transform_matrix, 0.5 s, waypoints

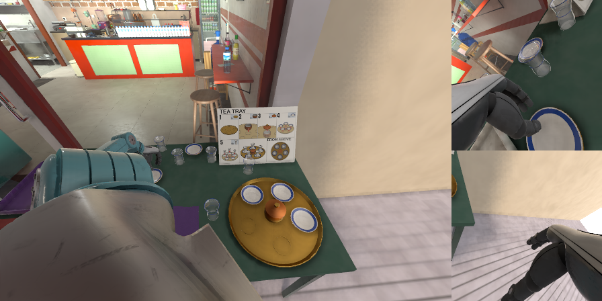R 383 -277 211, 0 0 -100, 100 0 0, 96, tips 15 -12 123, 21 106 124, 4 106 125. L 156 741 53, -11 -8 -99, -83 -54 14, 29, tips 16 -25 124, 21 -69 126, 4 -69 125. Base. Head 52 42. Camera 85 66 673, 46 59 -67, 79 -62 0
right matrix: -0.001 1.000 0.000 0.383 1.000 0.001 0.000 -0.277 0.000 0.000 -1.000 0.211; gripper: 0.096; thumb: 0.015 -0.012 0.123; index: 0.021 0.106 0.124; middle: 0.004 0.106 0.125
left matrix: 0.541 -0.833 -0.113 0.156 -0.841 -0.536 -0.079 0.741 0.005 0.138 -0.990 0.053; gripper: 0.029; thumb: 0.016 -0.025 0.124; index: 0.021 -0.069 0.126; middle: 0.004 -0.069 0.125
base: 0.000 0.000 0.000
head: 0.908 0.733

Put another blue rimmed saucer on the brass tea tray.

left matrix: 0.541 -0.833 -0.114 0.157 -0.841 -0.536 -0.075 0.743 0.001 0.137 -0.991 0.018; thumb: 0.015 -0.025 0.124; middle: 0.004 -0.069 0.126
